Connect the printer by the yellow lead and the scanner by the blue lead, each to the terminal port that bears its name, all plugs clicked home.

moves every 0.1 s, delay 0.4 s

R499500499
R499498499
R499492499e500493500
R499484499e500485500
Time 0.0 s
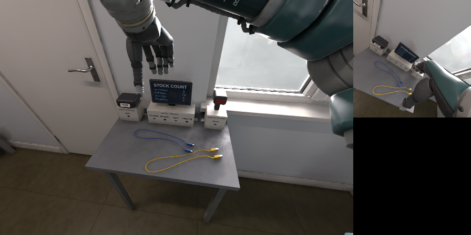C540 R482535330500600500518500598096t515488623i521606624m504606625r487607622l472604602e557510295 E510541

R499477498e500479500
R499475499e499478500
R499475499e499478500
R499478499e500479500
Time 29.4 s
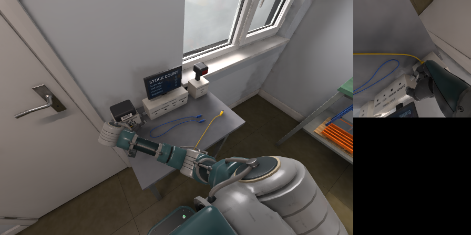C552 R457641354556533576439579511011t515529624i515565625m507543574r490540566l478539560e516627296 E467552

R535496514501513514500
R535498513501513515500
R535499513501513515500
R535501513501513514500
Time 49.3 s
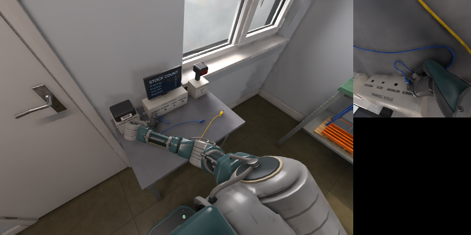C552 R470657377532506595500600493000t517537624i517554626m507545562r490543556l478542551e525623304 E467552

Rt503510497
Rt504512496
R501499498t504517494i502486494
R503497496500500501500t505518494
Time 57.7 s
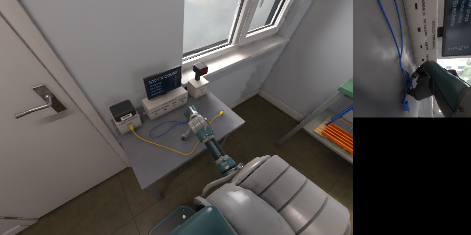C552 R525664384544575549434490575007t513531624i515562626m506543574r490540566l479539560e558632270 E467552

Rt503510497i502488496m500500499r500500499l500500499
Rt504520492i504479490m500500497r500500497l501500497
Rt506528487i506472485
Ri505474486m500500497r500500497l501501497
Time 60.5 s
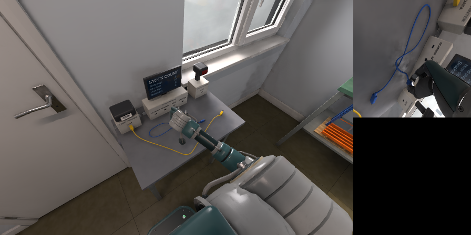C552 R508650375557547567419546537000t514535624i516554626m506545563r490542556l478542551e564625288 E467552

R479501493497489485500
R479501493497489485500
R480502493497489485500
R481503494498489485500
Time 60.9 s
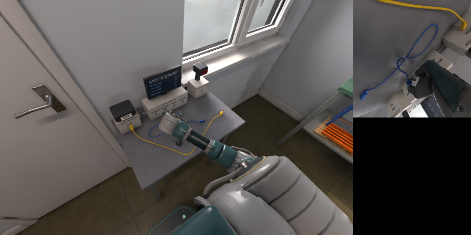C552 R499649372555536575427565522000t514535624i516554626m506545563r490542556l478542551e559625293 E467552

R481504496498489486500
R480505497498489486500
R481506498497489485500t504514495i503487494r500501500
R482506500497489485500t504517494i503484493
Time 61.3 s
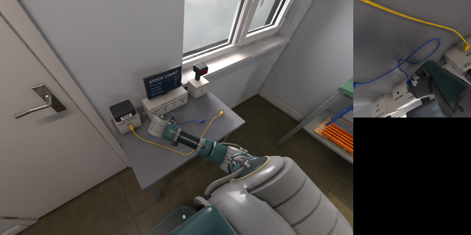C552 R490650370549528583441580508000t514535624i516554626m506545563r490542556l478542551e552624298 E467552

R483506502498489485500t504519493i503481491
R484507505498489485500t504521492i503479490
R486508507498489485500t505524490i504476488
R488508508497490486500t506527489i505474487
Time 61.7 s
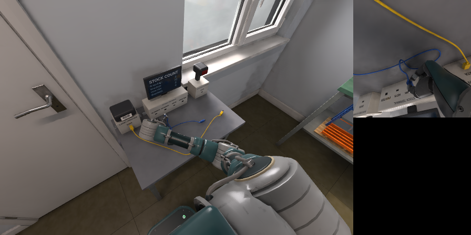C552 R482652369540520589460592497000t514535624i517553626m506545563r490542556l478542551e545624302 E467552

R490507507497491488500
R494504505499493492500
R497502503500497496500t505523491i505477489
Rt505520492i504479490
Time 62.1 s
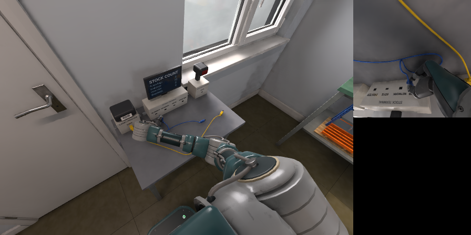C552 R475655372529515594483598490000t514536624i516553625m506545563r490543556l478542551e538622306 E467552

Rt504512496i502487495
R500499499500499500500t504511496i502488495
hold
R500500499500500500500
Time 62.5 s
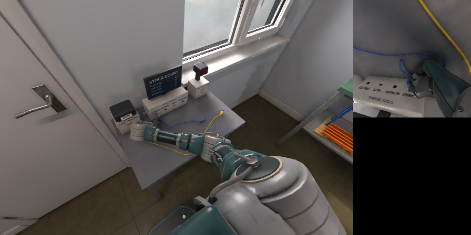C552 R472657374522514596497599486000t514536624i516554625m506545563r490543556l478542551e535620309 E467552

hold
R499500500501499501500
R499501501501497502500
R499502501
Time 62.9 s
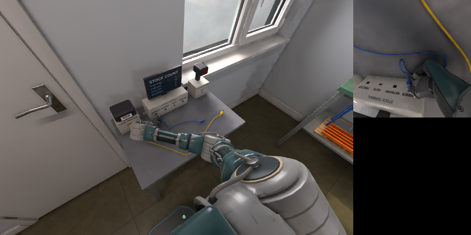C552 R472657375522514597497599486000t514535624i516554625m506545563r490543556l478542551e535620309 E467552

R498500502
R498498502
R499497501
R500497501
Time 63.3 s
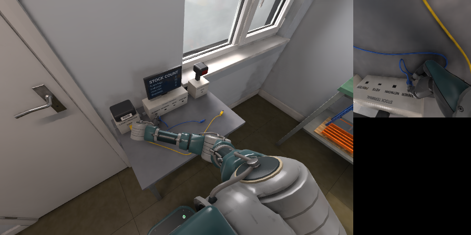C552 R472658375520514597496599487000t515535624i516554625m506545563r490543556l478542551e536620309 E467552

R500496501
R500497501501501501500t501513496
R500498500502502502500
R498501499504503502500
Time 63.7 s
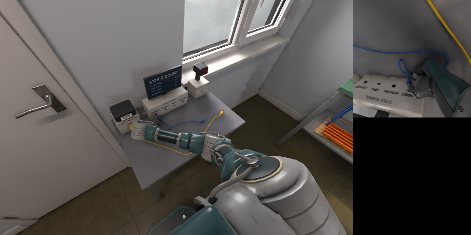C552 R471658376519514597496599487000t515535624i516554625m506545563r490543556l478542551e536620309 E467552

R496503499505504503500
R495503500503504504500t503513496
R495501502501503504500t503516495i502486495
R496500503501501501500t503519494i503483493
